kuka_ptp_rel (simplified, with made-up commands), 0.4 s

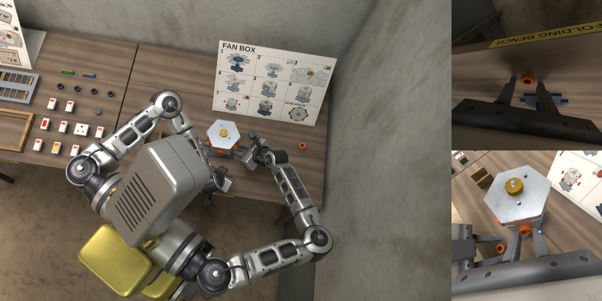R joints 80 38 -98 95 -72 44 -44, 456 -27 96, 1 65 -76, 100 -2 0, 24. L joints 90 -2 -123 108 -127 75 -51, 363 -28 23, 46 4 -89, -9 100 0, 42. Torso joints 438. Base. Camera 54 -214 1353, 28 17 -95, 61 -79 4

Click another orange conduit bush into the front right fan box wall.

R: PTP_REL {A1 2.15, A2 -2.81, A3 -2.00, A4 -0.35, A5 -2.99, A6 0.78, A7 4.83}
R: GRIP(0.3)
L: PTP_REL {A1 -0.05, A2 0.19, A3 -0.12, A4 0.01, A5 -0.17, A6 -0.20, A7 -0.02}
